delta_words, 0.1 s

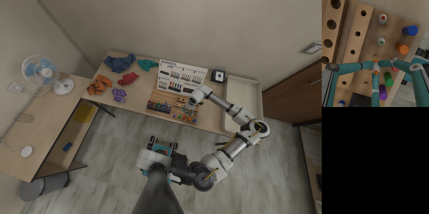R 225 923 315, 0 100 0, -44 0 -90, 12, tips 0 -11 198, 11 6 199, -12 7 199. Base. Camera 998, 0 93 36, 100 1 0

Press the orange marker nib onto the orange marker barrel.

R left 22 up 57 away 6 ccw 2 close 12t500510497i487493495m514491494 B500500500
